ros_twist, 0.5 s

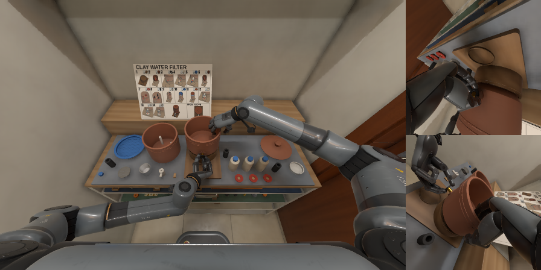R 588 -88 191, 26 0 -97, 0 100 0, 36, tips 17 20 123, 26 73 125, 6 74 124, -15 73 121. L 469 4 123, 100 -2 0, 1 71 71, 20, tips 16 -26 124, 25 -61 124, 6 -63 124, -14 -43 56. Base. Head 0 50. Camera 127 0 712, 64 0 -77, 0 -100 0

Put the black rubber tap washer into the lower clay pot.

right_twist: {linear: {x: 0.000, y: 0.000, z: 0.000}, angular: {x: 0.00, y: 0.00, z: 0.00}}
right_gripper: {position: 0.037}
right_thumb: {thumb_x: 0.000, thumb_y: 0.000, thumb_z: 0.000}
right_index: {index_x: 0.000, index_y: 0.000, index_z: 0.000}
right_middle: {middle_x: 0.000, middle_y: 0.000, middle_z: 0.000}
right_ring: {ring_x: 0.000, ring_y: 0.000, ring_z: 0.000}
left_twist: {linear: {x: 0.013, y: 0.000, z: -0.001}, angular: {x: 0.00, y: 0.00, z: 0.00}}
left_gripper: {position: 0.005}
left_thumb: {thumb_x: 0.000, thumb_y: 0.000, thumb_z: 0.000}
left_index: {index_x: 0.000, index_y: 0.000, index_z: 0.000}
left_middle: {middle_x: 0.000, middle_y: 0.000, middle_z: 0.000}
left_ring: {ring_x: 0.000, ring_y: 0.000, ring_z: 0.000}
cmd_vel: {linear: {x: 0.000, y: 0.000}, angular: {z: 0.000}}
head: {pan: 0.00, tilt: 0.00}
